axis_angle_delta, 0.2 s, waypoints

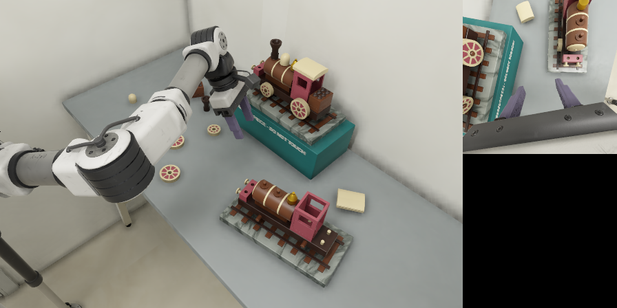R 785 -145 187, 20 -33 -92, -85 -52 0, 61. Base. Camera 372 -666 813, 39 55 -74, 81 -58 0

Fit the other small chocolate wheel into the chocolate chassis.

position: 0.6 4.8 -2.9; rotation: -0.71 -0.48 0.51 6.8
base: 0.0 0.0 0.0
